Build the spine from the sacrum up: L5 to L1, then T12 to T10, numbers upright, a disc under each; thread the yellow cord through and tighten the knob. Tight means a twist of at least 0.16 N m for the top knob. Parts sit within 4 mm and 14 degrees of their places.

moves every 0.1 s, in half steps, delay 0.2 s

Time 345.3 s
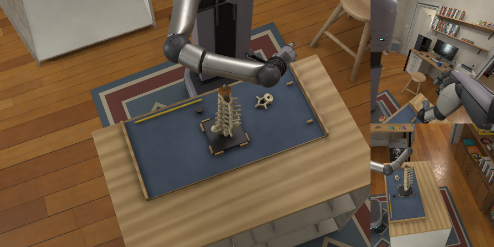C564 R557855475490587548577477559026t513513591i513566592m505536562r492534555e478828467

R513594526476418505500
R509600518478418507500
R506610510480418511500
R502614498482418511500e601504521
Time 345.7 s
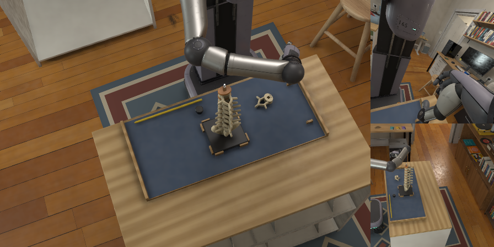C564 R560869479473592528543486589026t513513591i513566592m505536562r492534555e494831466

R494616486484418511500e601492525
R487616476488418510500e597486529
R483614469490424508500e587496531
R483608467494430506500
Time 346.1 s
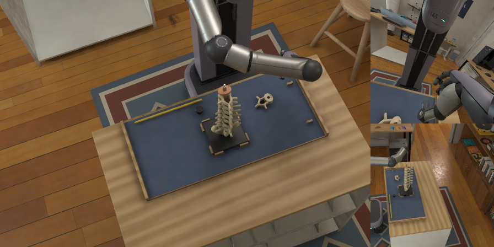C564 R560886479460592503499497600026t513513591i513566592m505536562r492534555e510833469

R483594471496442504500
R485578477498454502500
R486556486498470502500
R492540492498480500500
